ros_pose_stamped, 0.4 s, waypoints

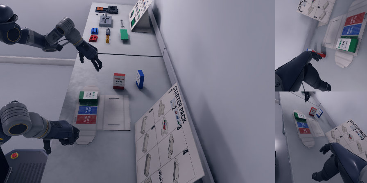R 403 -289 981, 0 0 -100, 77 64 0, 75, tips 16 2 125, 24 92 126, 6 91 126, -10 40 66, -21 39 60. L 456 243 982, 10 32 -94, -87 49 7, 90, tips 15 5 124, 23 -99 125, 6 -100 125, -10 -40 66, -21 -39 59. Base. Camera 571 -805 1634, 12 78 -61, 99 -7 10
right_pose: {position: {x: 0.4033, y: -0.2894, z: 0.9807}, orientation: {x: -0.424, y: -0.906, z: 0.002, w: 0.002}}
right_gripper: {position: 0.0749}
right_thumb: {thumb_x: 0.0155, thumb_y: 0.0016, thumb_z: 0.1246}
right_index: {index_x: 0.0240, index_y: 0.0917, index_z: 0.1256}
right_middle: {middle_x: 0.0061, middle_y: 0.0913, middle_z: 0.1256}
right_ring: {ring_x: -0.0101, ring_y: 0.0399, ring_z: 0.0661}
right_little: {little_x: -0.0212, little_y: 0.0392, little_z: 0.0598}
left_pose: {position: {x: 0.4560, y: 0.2430, z: 0.9816}, orientation: {x: -0.492, y: 0.854, z: 0.116, w: 0.125}}
left_gripper: {position: 0.0899}
left_thumb: {thumb_x: 0.0149, thumb_y: 0.0054, thumb_z: 0.1242}
left_index: {index_x: 0.0234, index_y: -0.0993, index_z: 0.1254}
left_middle: {middle_x: 0.0059, middle_y: -0.0996, middle_z: 0.1252}
left_ring: {ring_x: -0.0100, ring_y: -0.0402, ring_z: 0.0663}
left_little: {little_x: -0.0210, little_y: -0.0386, little_z: 0.0593}
base: {forward: 0.0000, left: 0.0000, turn_left: 0.000}

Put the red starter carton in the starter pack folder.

right_pose: {position: {x: 0.4033, y: -0.2899, z: 0.9806}, orientation: {x: -0.424, y: -0.906, z: 0.001, w: 0.002}}
right_gripper: {position: 0.0750}
right_thumb: {thumb_x: 0.0154, thumb_y: 0.0017, thumb_z: 0.1247}
right_index: {index_x: 0.0238, index_y: 0.0912, index_z: 0.1255}
right_middle: {middle_x: 0.0061, middle_y: 0.0915, middle_z: 0.1256}
right_ring: {ring_x: -0.0101, ring_y: 0.0399, ring_z: 0.0658}
right_little: {little_x: -0.0210, little_y: 0.0393, little_z: 0.0599}
left_pose: {position: {x: 0.5728, y: 0.1645, z: 0.9709}, orientation: {x: -0.553, y: 0.743, z: 0.252, w: 0.280}}
left_gripper: {position: 0.0901}
left_thumb: {thumb_x: 0.0150, thumb_y: 0.0061, thumb_z: 0.1241}
left_index: {index_x: 0.0238, index_y: -0.0994, index_z: 0.1253}
left_middle: {middle_x: 0.0059, middle_y: -0.0992, middle_z: 0.1253}
left_ring: {ring_x: -0.0101, ring_y: -0.0405, ring_z: 0.0660}
left_little: {little_x: -0.0207, little_y: -0.0386, little_z: 0.0593}
